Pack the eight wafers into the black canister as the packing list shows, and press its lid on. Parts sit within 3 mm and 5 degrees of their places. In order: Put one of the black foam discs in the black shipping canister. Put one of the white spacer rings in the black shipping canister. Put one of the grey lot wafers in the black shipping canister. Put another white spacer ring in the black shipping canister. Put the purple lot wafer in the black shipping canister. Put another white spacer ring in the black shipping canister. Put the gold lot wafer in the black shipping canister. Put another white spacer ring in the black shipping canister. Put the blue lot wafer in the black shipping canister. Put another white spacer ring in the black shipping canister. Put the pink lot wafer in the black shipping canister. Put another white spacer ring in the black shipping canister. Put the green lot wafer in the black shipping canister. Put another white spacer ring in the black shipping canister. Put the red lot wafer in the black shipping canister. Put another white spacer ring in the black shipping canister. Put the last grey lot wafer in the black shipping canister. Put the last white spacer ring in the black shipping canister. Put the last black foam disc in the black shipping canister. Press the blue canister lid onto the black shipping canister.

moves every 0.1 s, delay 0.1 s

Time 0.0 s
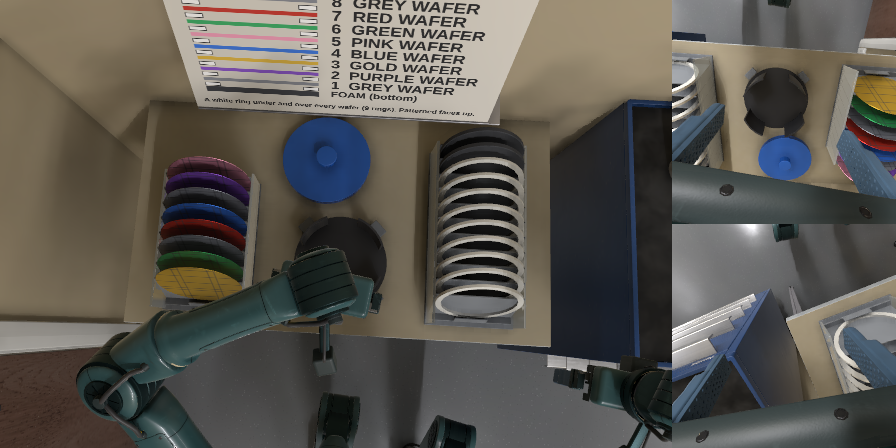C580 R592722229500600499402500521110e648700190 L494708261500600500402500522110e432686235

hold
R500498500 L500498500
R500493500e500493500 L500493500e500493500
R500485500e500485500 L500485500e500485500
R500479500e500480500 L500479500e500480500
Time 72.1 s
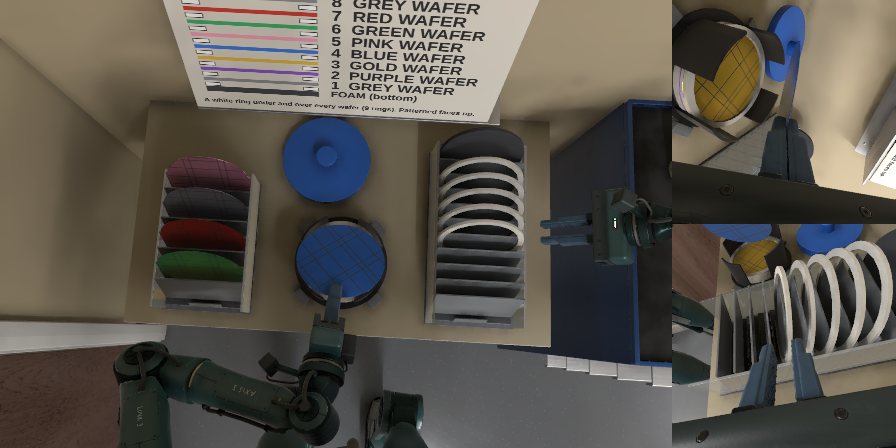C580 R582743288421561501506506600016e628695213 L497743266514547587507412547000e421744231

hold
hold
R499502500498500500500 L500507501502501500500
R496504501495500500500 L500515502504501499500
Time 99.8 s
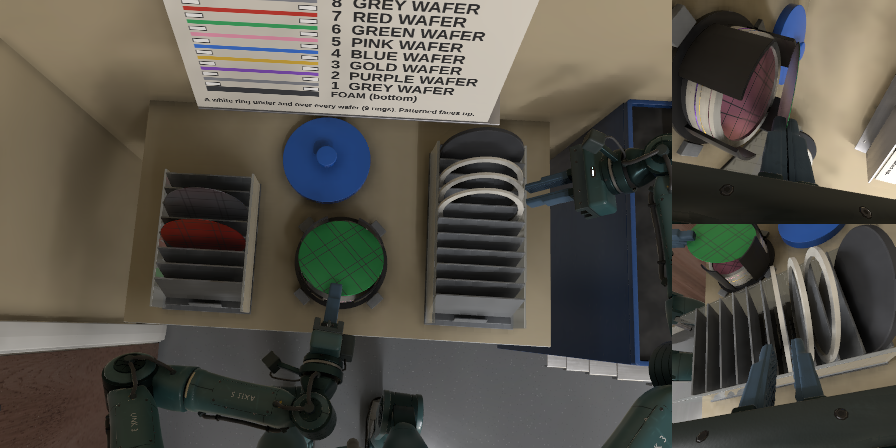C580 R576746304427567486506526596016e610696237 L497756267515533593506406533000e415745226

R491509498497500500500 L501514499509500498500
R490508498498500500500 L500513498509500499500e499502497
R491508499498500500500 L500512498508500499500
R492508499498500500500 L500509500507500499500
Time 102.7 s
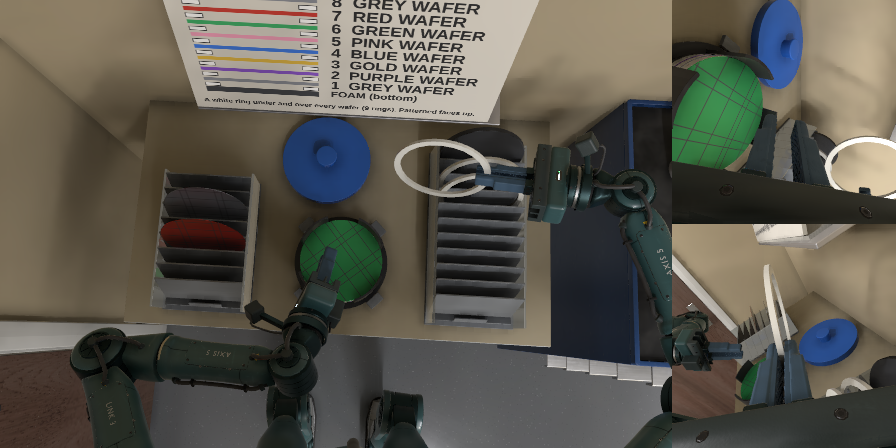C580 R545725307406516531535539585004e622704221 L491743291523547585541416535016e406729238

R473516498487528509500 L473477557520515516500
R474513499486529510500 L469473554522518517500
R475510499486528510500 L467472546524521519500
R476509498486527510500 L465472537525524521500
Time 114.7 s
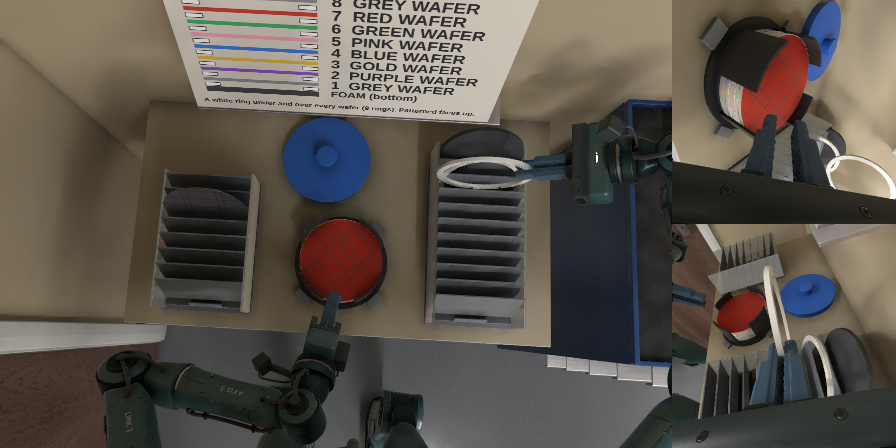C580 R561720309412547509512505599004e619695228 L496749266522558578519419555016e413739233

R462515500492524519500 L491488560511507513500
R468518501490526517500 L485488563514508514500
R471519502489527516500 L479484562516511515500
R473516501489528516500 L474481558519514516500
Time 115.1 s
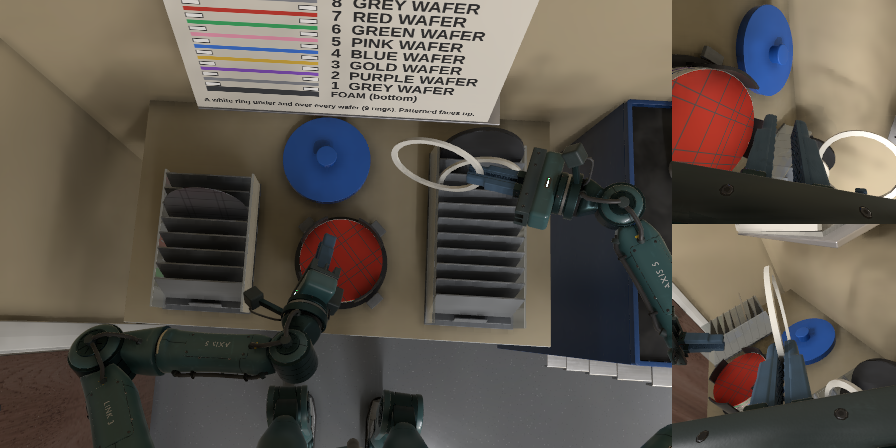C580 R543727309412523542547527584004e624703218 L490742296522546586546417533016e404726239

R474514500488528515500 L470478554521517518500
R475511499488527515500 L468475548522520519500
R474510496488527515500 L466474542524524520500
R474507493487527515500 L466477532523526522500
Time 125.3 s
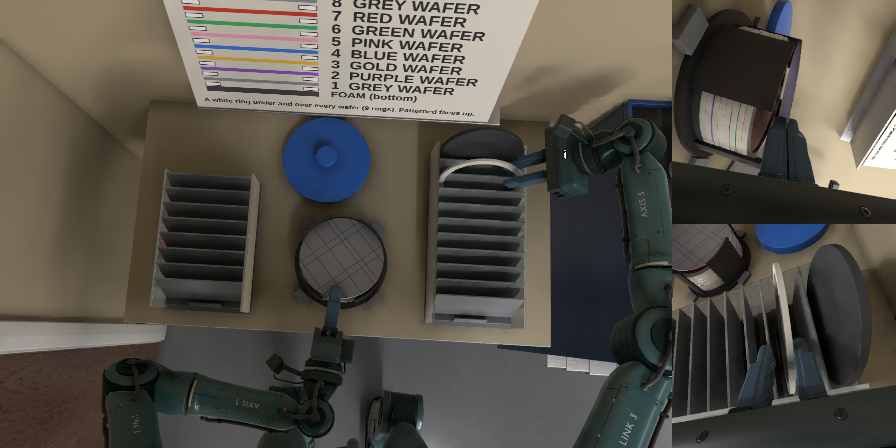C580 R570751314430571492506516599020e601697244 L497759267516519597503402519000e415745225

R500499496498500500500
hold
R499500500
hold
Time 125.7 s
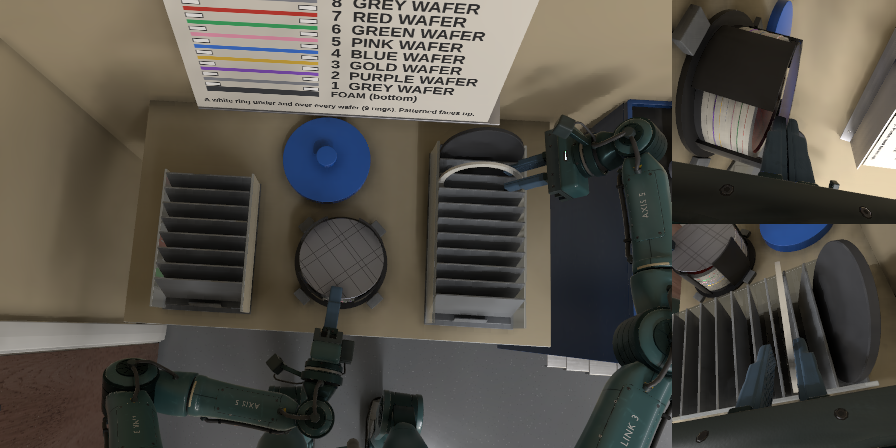C580 R570751313430571492506517598020e602697244 L497760267516519597503402519000e415745225

hold
hold
hold
R501500500
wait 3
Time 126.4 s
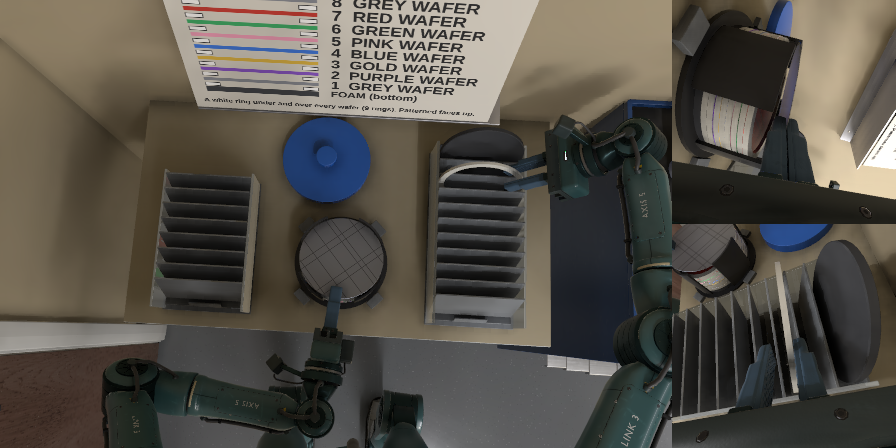C580 R570751313430571492506517598020e602697244 L497759267516519597503402519000e415745225

R500500500500500500480 L500500500500500500525
hold
hold
hold
hold
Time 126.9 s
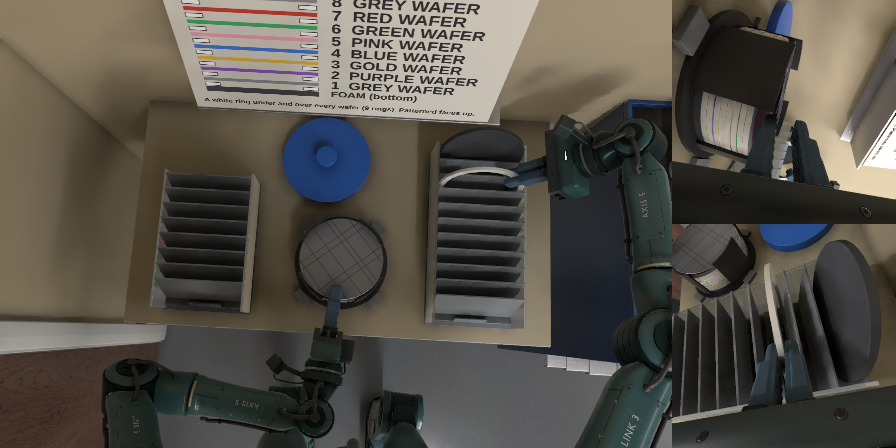C580 R570751313430571492506517598004e602697244 L497759267516519597503402519025e415745225

hold
R500495501 L499501502497499500500
R501486503500500501500 L498503506492498501500e502498506
R501476505500500502500 L498503509485497502500e503496509
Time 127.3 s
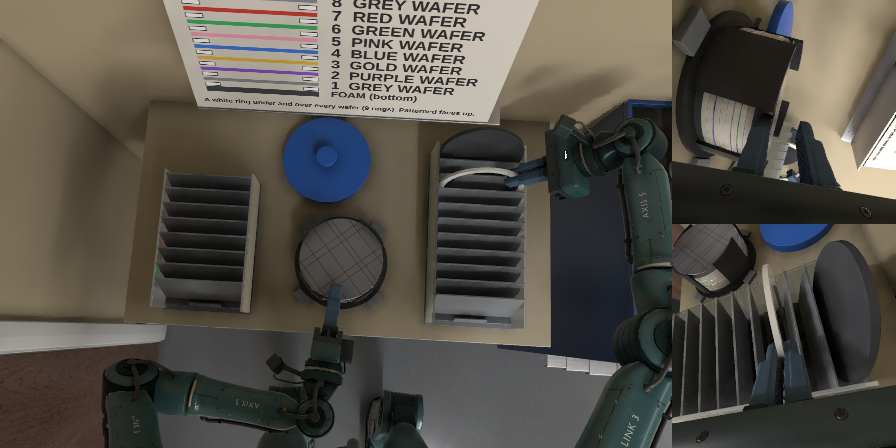C580 R571748314430571492506517598004e602696244 L497760268514525596504403524025e415745226

R500469508 L498504509478497504500
R500460507503501504500 L500503503474500504500
R500451504509502510500 L503500494473503503500
R489453500512504516500 L504498487476504503500
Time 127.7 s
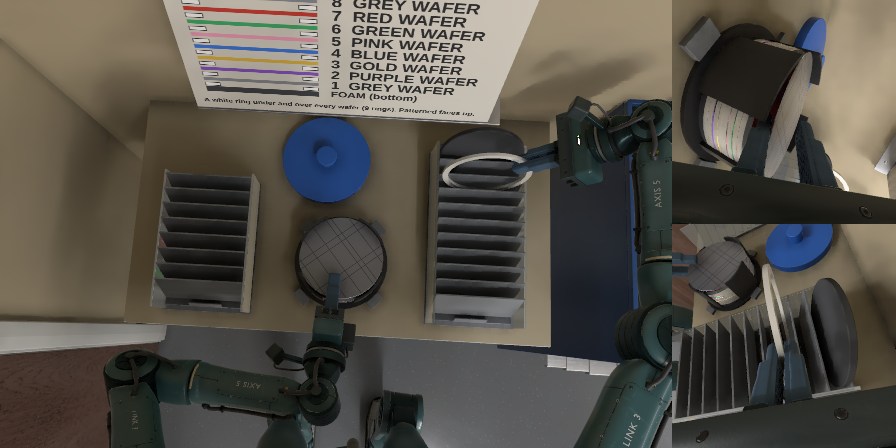C580 R571734316426567495506514599004e605690243 L496761270511554583508416554025e418743230

R465465496510507521500e532505473 L503499483482504502500
R450486493504513522500e530515469 L500499484487503501500
R449507493498522522500 L496496486491501502500
R457520494493529522500 L496490490495501502500
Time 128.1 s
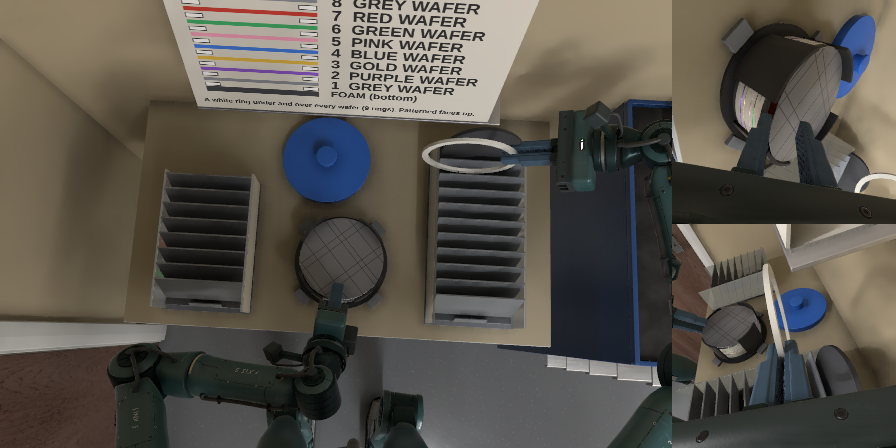C580 R552724314410539519524508597004e618695230 L497760262512575565513433573025e420744231

R463522496490533521500 L499480496497504500500
R466518498488535520500 L498474506498508501500
R468515496487535520500 L491475523499513508500
R470513493487534519500 L481483538501517515500
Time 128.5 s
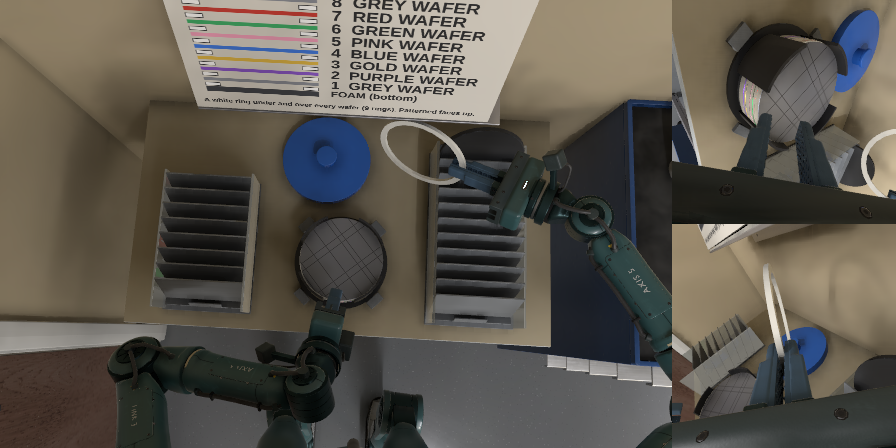C580 R538730313419521554558533575004e623706219 L496751264516577562522436574025e418738237

R469512489486533519500 L469494546502518520500
R468509483484532519500e480537504 L457502547503518523500
R468506477483533520500e470544508 L448504545503519525500
R468504470482532520500 L445503539503522526500
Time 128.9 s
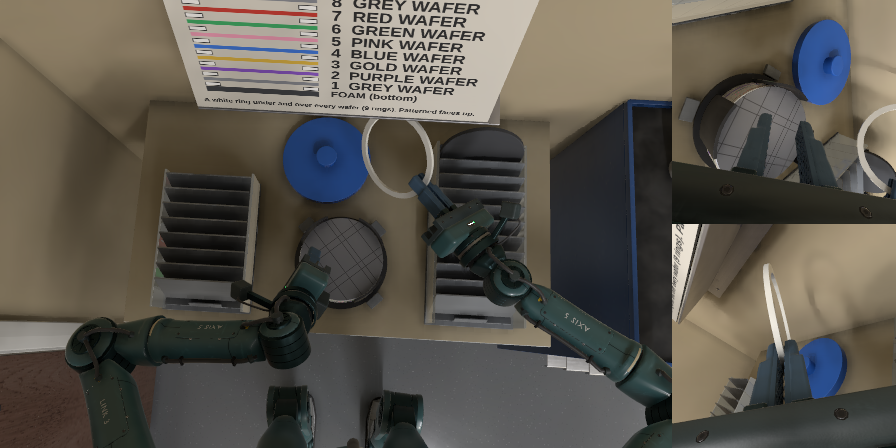C580 R523735305454518587569568523004e614721220 L477749286506579560565451558025e402723240

R468502463482530521500 L447500530504527526500
R468501455480528523500 L453497521505532526500
R469501448480527524500 L466495511505534523500
R470504445481525524500 L480493502505535519500
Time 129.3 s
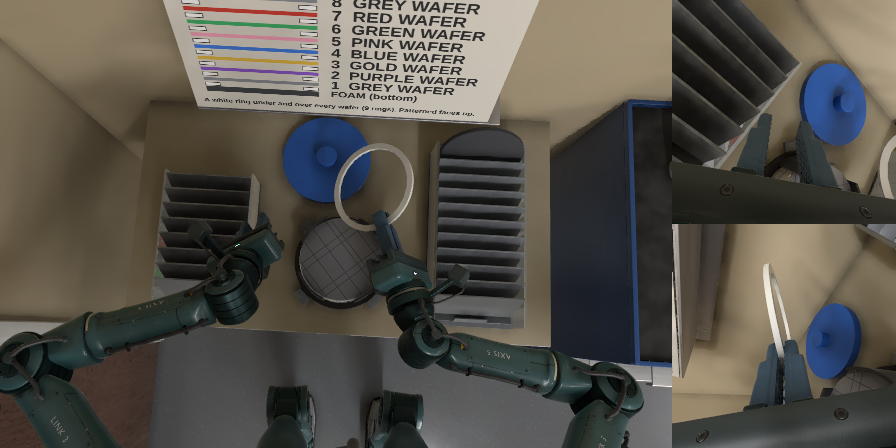C580 R511735289480533592546586479004e588742223 L458749296504577563594476524025e385709232

R474510449485521523500 L493492494505534515500
R478514457489517520500 L500491491505530512500
R486516472495512513500e474515481 L504493491505522508500
R492515485500507507500 L504496494503514505500
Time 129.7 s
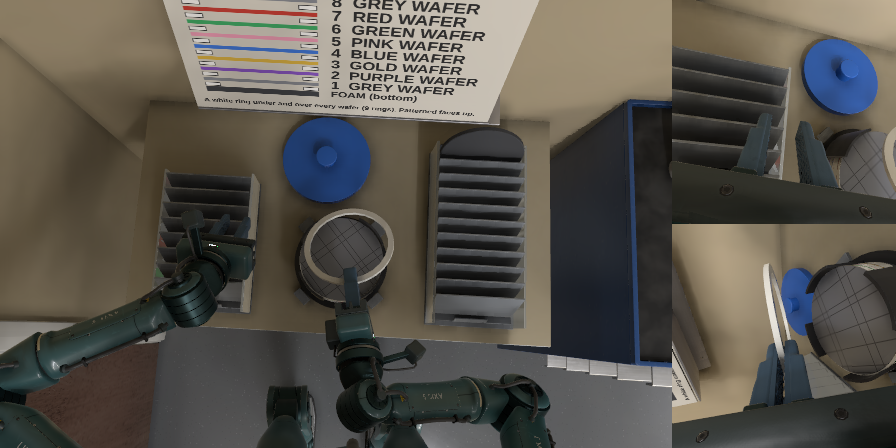C580 R500740267495548588506588453004e567753215 L456745293519574564596498474025e378702225

R497508495501503503500 L502499497501506502500
R499502499
hold
hold
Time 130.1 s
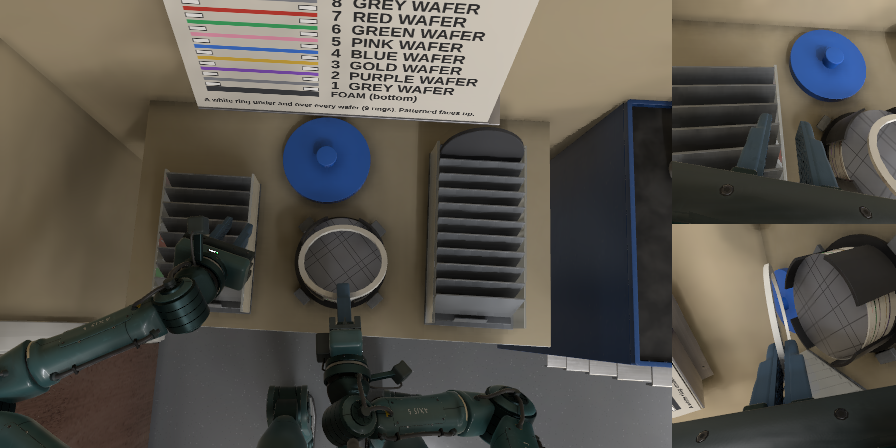C580 R499742265496547588502588453004e567754213 L456745292522574563595500468025e378701224

R500507502502500500500
R500514503505500500500
R499518504507499500500
R499519504508499500500
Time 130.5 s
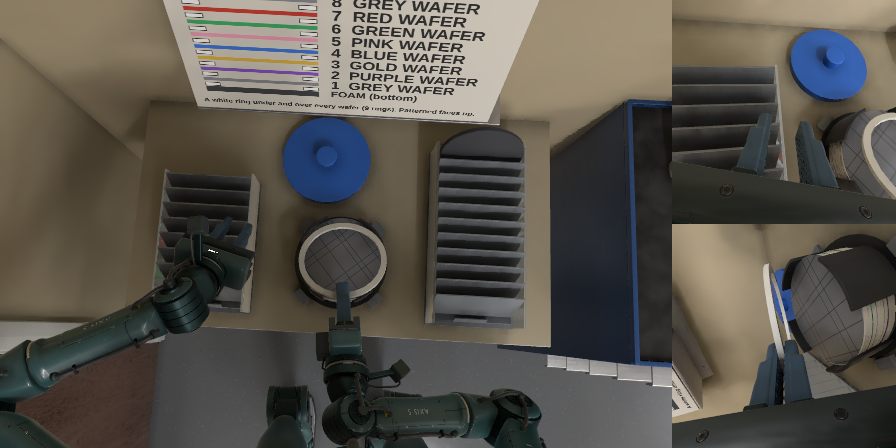C580 R499748267496540592502592460004e571755211 L456745292521574563595500469025e378701224

R499518503508500500500
R500517502509500501500
R500515500509499501500
R500513498509499500500
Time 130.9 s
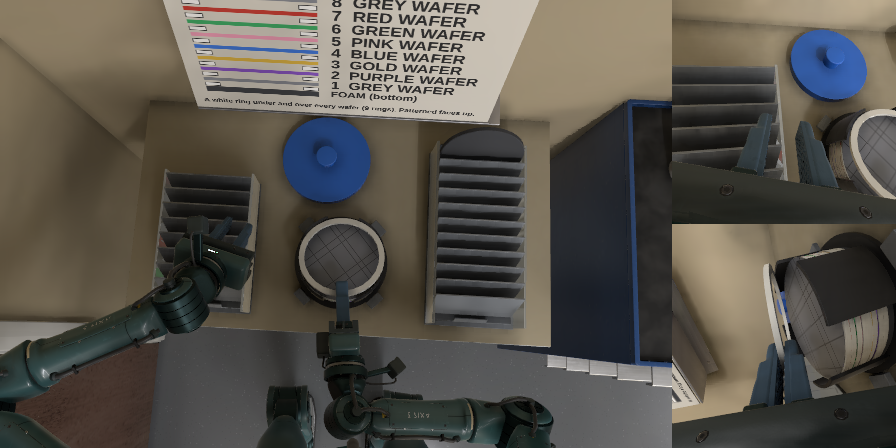C580 R498754267495528596501596472004e575755208 L456745292521574563595500469025e378701224

R500510498508500500500
R500508499506500500500
hold
R500501500
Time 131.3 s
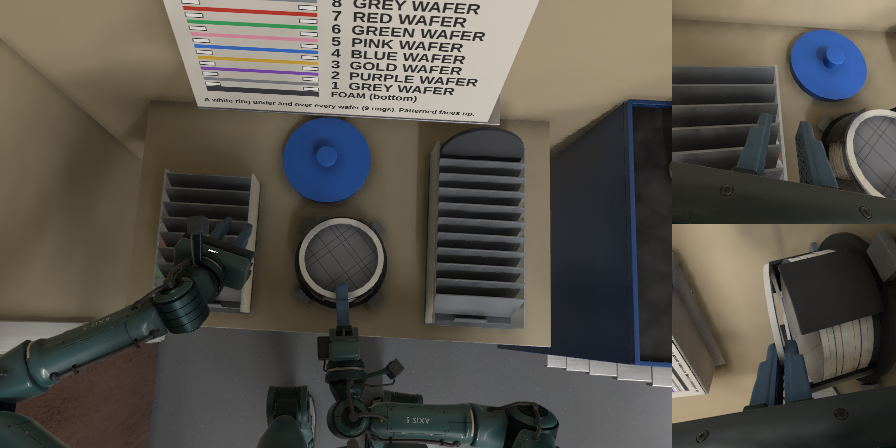C580 R498758267495520598501598480004e577755206 L456745292521574563595500469025e378701224

hold
hold
R500500500500500500525
hold
hold
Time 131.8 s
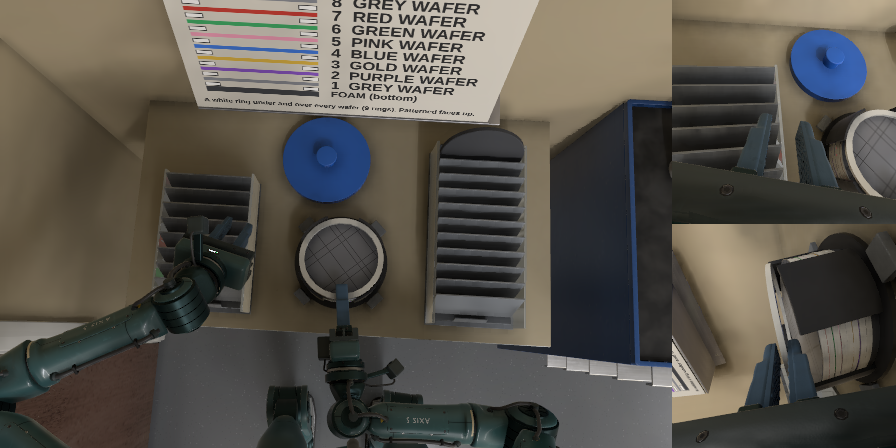C580 R498758267495520598501598480023e577755206 L456745292521574563595500469025e378701224

hold
hold
hold
R501501502497501500500
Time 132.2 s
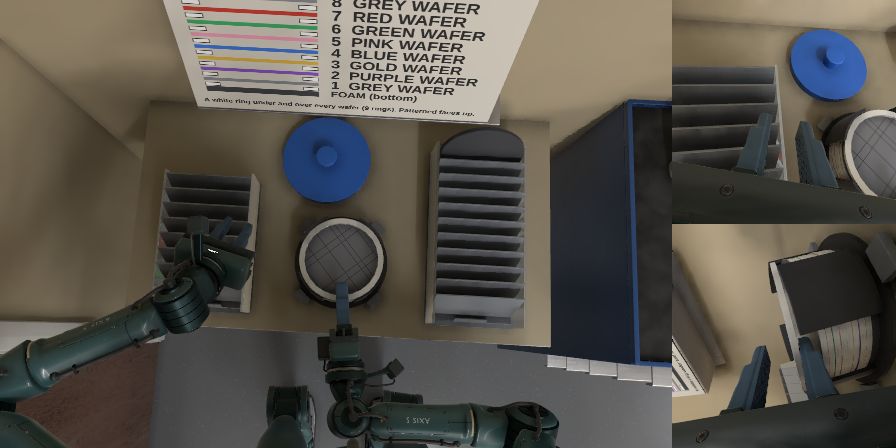C580 R498758267495520598501598480029e577755206 L456745292521574563595500469025e378701224

R503502506492503500500e495500505
R504503509484505499500e490500507
R503503509476504499500e485500507
R501503504473501499500e483500508
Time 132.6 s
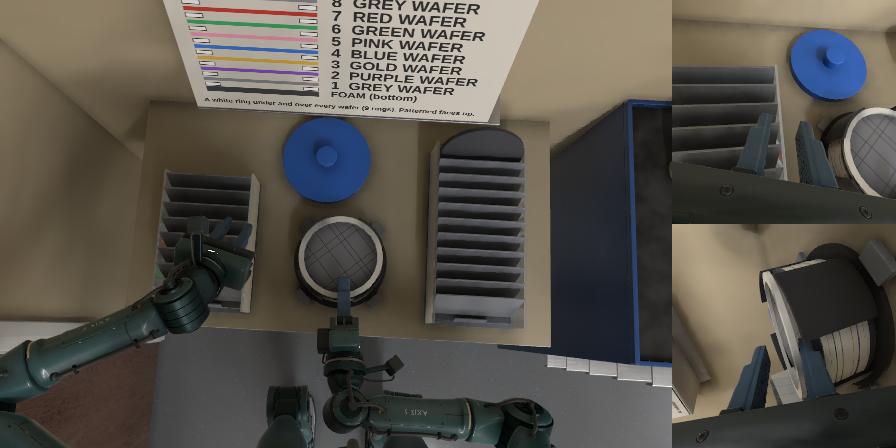C580 R500759270501547588501588453029e572755209 L456745292521574564595500469025e378701224

R496502494473497500500
R495501487476495500500
R497500483482496500500
R499499483489498500500
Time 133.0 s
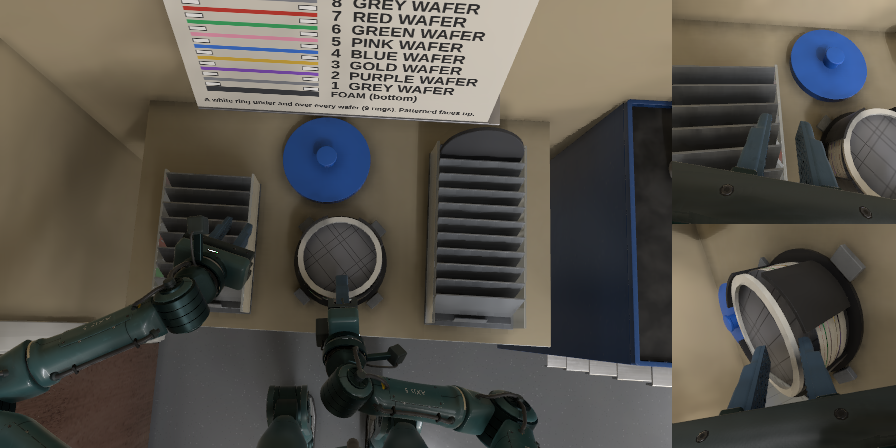C580 R498759265496571570504570429029e566755211 L456745292521574563595500469025e378701224

R501496484494500500500
R502488489496499500500
R500478497496496500500
R503470510501490498500
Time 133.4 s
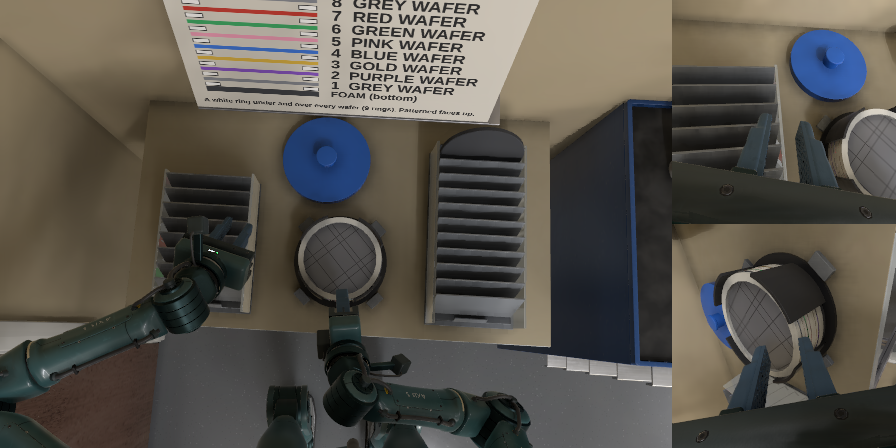C580 R499752261492576564509565424029e563755212 L456745292521574563595500469025e378701224

R509465525509483495500
R518469539518481489500
R527477553525483483500
R533486559529484479500
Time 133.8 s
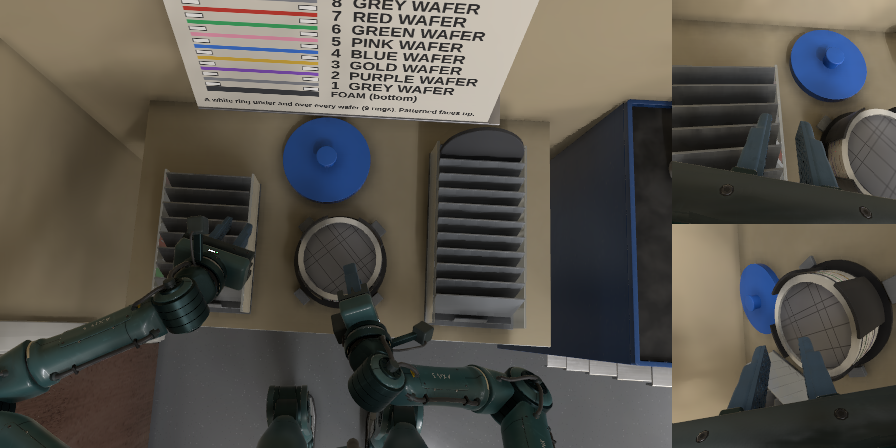C580 R506741277487561578536577447029e578747222 L456745292521574563595500469025e378701224

R536490559530484476500
R538492554529482475500
R537493548527480475500
R538493542525477475500
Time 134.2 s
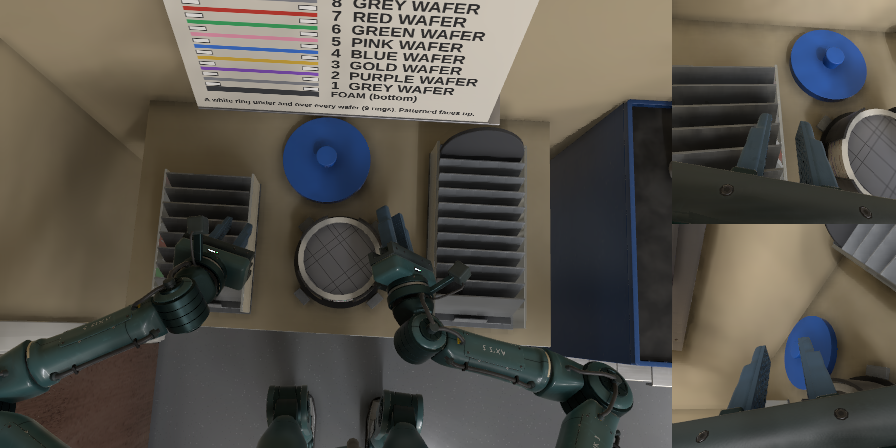C580 R524737303477525594575566501029e603732222 L456745292521574563595500469025e378701224

R538494535522475475500
R539495526518473474500
R541495519516471473500
R543496511513470474500
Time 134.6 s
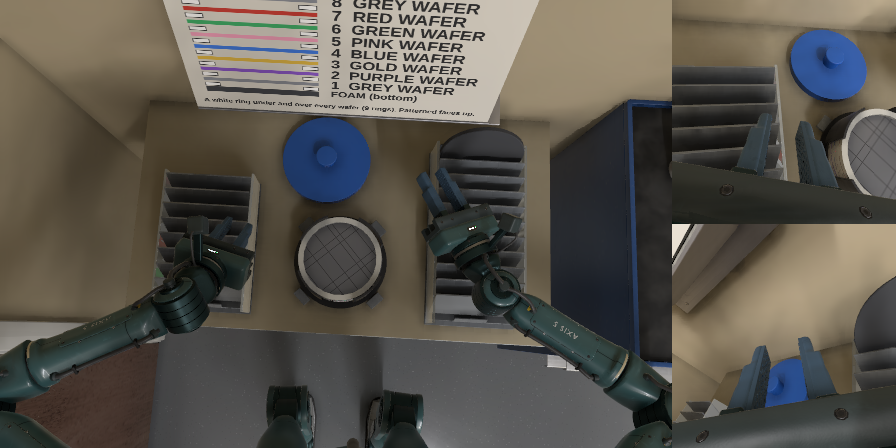C580 R539735314451515586584532543029e621715215 L456745292521574563595500469025e378701224

R546496504510470473500
R547496498507470472500
R546497494504470472500
R545499491500470471500
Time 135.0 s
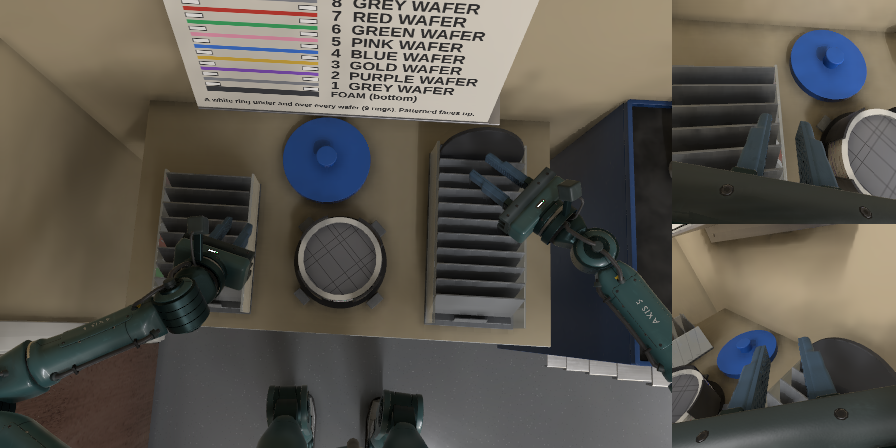C580 R562733313425536555556490582029e628699212 L456745292521574563595500469025e378701224

R542501490496471470500
R536505491492474471500
R528510495488477474500
R518512499486482479500
